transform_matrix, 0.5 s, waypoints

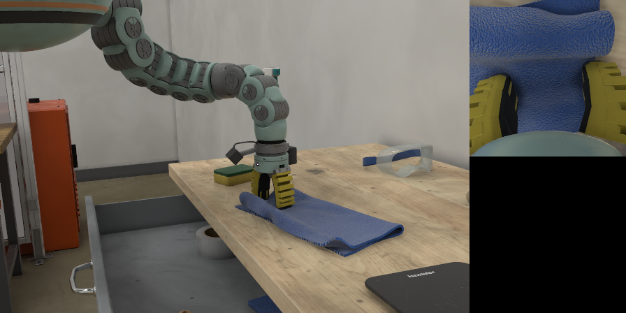R 347 -297 917, 0 0 -100, 48 88 0, 54. Camera -608 -718 1233, 86 46 -21, 46 -89 -3
matrix: -0.878 0.478 -0.001 0.347 0.478 0.878 -0.004 -0.297 -0.001 -0.004 -1.000 0.917; gripper: 0.054

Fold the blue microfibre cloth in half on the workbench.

matrix: -0.881 0.473 0.000 0.347 0.473 0.881 -0.004 -0.295 -0.002 -0.004 -1.000 0.913; gripper: 0.033
